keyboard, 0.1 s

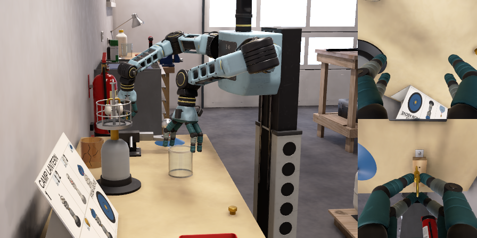R -238 482 2195, -5 98 19, -99 -3 -11, 4, tips 18 -11 131, 19 10 132, -19 5 130, -19 -6 130. L 10 447 1584, -10 99 -14, 79 0 -61, 99, tips 19 58 131, 19 -57 131, -19 -57 132, -19 57 131. Base. Camera 614, 0 22 98, 100 0 0

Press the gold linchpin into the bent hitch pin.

R> d3 r3 s11 x4 L> x1
